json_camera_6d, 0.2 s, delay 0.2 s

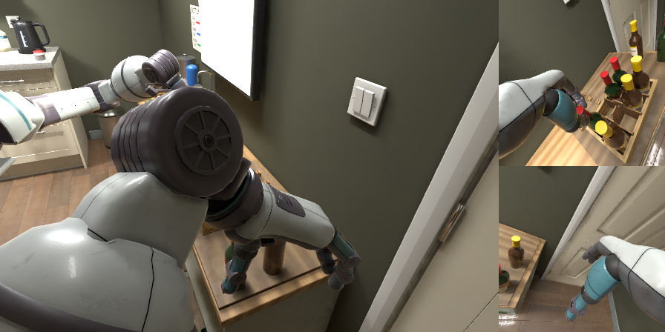R 46 151 380, -3 84 54, 99 -7 15, 119, tips 21 -14 152, 30 130 154, 6 130 155. L -146 -89 916, 2 84 55, -100 -4 9, 14, tips 23 -39 153, 31 -76 155, 6 -72 154. Base. Camera 1397, 4 -84 -54
{"right": {"position": [0.046, 0.151, 0.380], "rotation": [-0.165, -0.537, 0.827, 0.986, -0.066, 0.153], "gripper": 0.119, "thumb": [0.021, -0.014, 0.152], "index": [0.030, 0.130, 0.154], "middle": [0.006, 0.130, 0.155]}, "left": {"position": [-0.146, -0.089, 0.916], "rotation": [-0.095, 0.544, -0.834, -0.995, -0.039, 0.088], "gripper": 0.014, "thumb": [0.023, -0.039, 0.153], "index": [0.031, -0.076, 0.155], "middle": [0.006, -0.072, 0.154]}, "base": [0.000, 0.000, 0.000]}

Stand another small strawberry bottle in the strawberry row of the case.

{"right": {"position": [0.046, 0.151, 0.380], "rotation": [-0.165, -0.537, 0.827, 0.986, -0.067, 0.153], "gripper": 0.119, "thumb": [0.021, -0.013, 0.152], "index": [0.030, 0.130, 0.154], "middle": [0.006, 0.130, 0.155]}, "left": {"position": [-0.146, -0.085, 0.920], "rotation": [-0.095, 0.544, -0.834, -0.995, -0.039, 0.088], "gripper": 0.000, "thumb": [0.025, -0.050, 0.150], "index": [0.029, -0.066, 0.151], "middle": [0.006, -0.070, 0.154]}, "base": [0.000, 0.000, 0.000]}
